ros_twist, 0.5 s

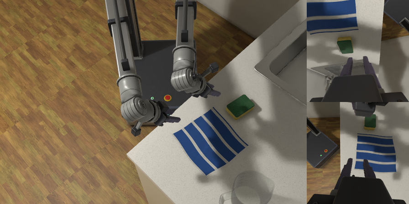R 761 107 1070, -34 47 -81, 81 58 0, 27. L 658 253 1070, -34 47 -81, -81 -58 0, 27. Camera 1328 132 2144, -50 -8 -86, -3 100 -8

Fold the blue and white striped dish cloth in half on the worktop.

right_twist: {linear: {x: 0.000, y: 0.000, z: -0.100}, angular: {x: 0.00, y: 0.00, z: 0.00}}
right_gripper: {position: 0.027}
left_twist: {linear: {x: 0.000, y: 0.000, z: -0.100}, angular: {x: 0.00, y: 0.00, z: 0.00}}
left_gripper: {position: 0.027}
